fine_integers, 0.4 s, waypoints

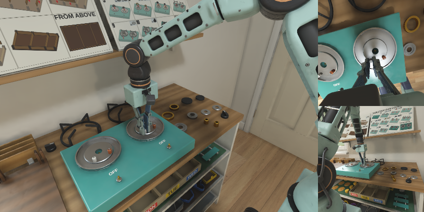R 541 141 866, 1 -1 -100, 0 -100 1, 11. Base. Camera 101 426 1291, 66 -53 -53, -64 -77 -2
54078,14083,86649,31303,42,191,1077,0,0,0

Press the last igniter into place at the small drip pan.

54025,14159,86698,31335,52,172,2197,-7,25,1
